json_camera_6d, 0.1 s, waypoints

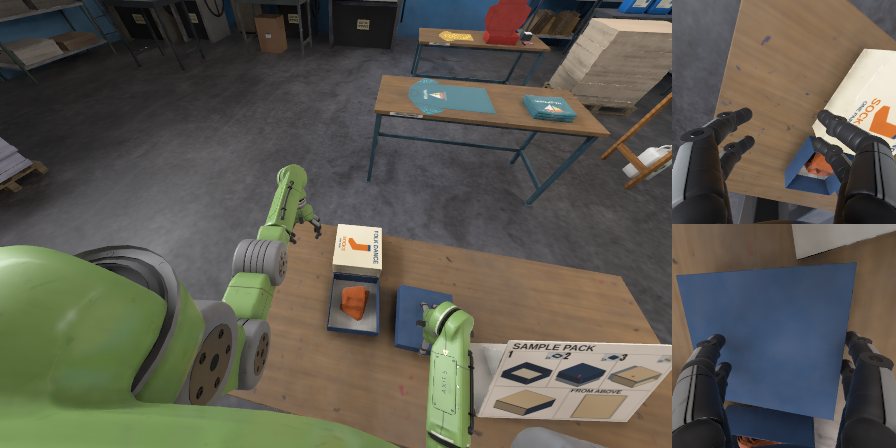R 300 341 731, 15 45 88, -19 88 -43, 126, tips 19 -74 147, 18 74 146, -18 74 147, -18 -74 147. L -120 43 866, 7 73 68, 97 -20 12, 72, tips 18 45 147, 18 -44 147, -18 -44 147, -18 43 147. Base. Camera 855, 0 -61 -79
{"right": {"position": [0.300, 0.341, 0.731], "rotation": [0.971, 0.103, -0.217, -0.189, 0.885, -0.426], "gripper": 0.126, "thumb": [0.019, -0.074, 0.147], "index": [0.018, 0.074, 0.146], "middle": [-0.018, 0.074, 0.147], "ring": [-0.018, -0.074, 0.147]}, "left": {"position": [-0.120, 0.043, 0.866], "rotation": [-0.226, -0.651, 0.724, 0.972, -0.203, 0.121], "gripper": 0.072, "thumb": [0.018, 0.045, 0.147], "index": [0.018, -0.044, 0.147], "middle": [-0.018, -0.044, 0.147], "ring": [-0.018, 0.043, 0.147]}, "base": [0.000, 0.000, 0.000]}

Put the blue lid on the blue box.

{"right": {"position": [0.301, 0.331, 0.738], "rotation": [0.971, 0.103, -0.216, -0.189, 0.885, -0.425], "gripper": 0.126, "thumb": [0.019, -0.074, 0.147], "index": [0.018, 0.074, 0.147], "middle": [-0.018, 0.074, 0.147], "ring": [-0.018, -0.075, 0.147]}, "left": {"position": [-0.098, 0.049, 0.861], "rotation": [-0.047, -0.698, 0.715, 0.998, -0.065, 0.002], "gripper": 0.110, "thumb": [0.018, 0.064, 0.147], "index": [0.018, -0.064, 0.147], "middle": [-0.018, -0.064, 0.147], "ring": [-0.018, 0.064, 0.147]}, "base": [0.000, 0.000, 0.000]}
